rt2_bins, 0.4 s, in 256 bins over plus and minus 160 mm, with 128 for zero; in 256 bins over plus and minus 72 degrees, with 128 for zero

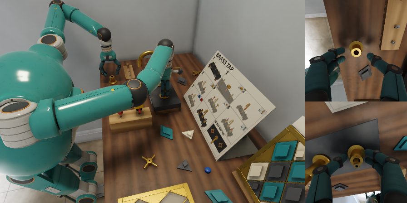R 556 89 94, 0 0 -100, -21 -98 0, 42, tips 0 -31 146, 12 28 146, -12 29 146. L 300 372 68, 0 0 -100, 100 -10 0, 53, tips 0 35 145, 12 -34 146, -12 -34 146. Base. Camera 348 -658 692, 15 74 -65, 98 -21 -2

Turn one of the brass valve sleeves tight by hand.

0 128 128 128 128 128 176 169 128 128 128 128 128 128 128 128 128 128 128 128 128 128 128 149 128 128 128 128 128 128 128 128 128 128 128 128
